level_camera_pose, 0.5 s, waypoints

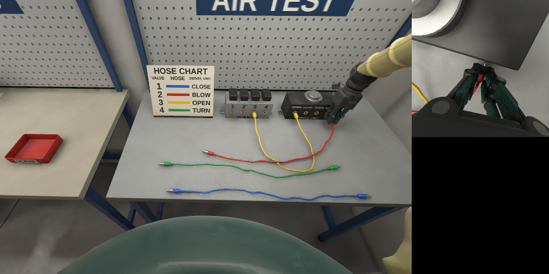R 582 615 620, 0 100 0, 100 0 -2, 15. Base. Camera 1524, 0 77 63, 100 0 0
R645654405500600500600500498015 B500500500

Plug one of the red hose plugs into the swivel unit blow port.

R645654407500600500600500498007
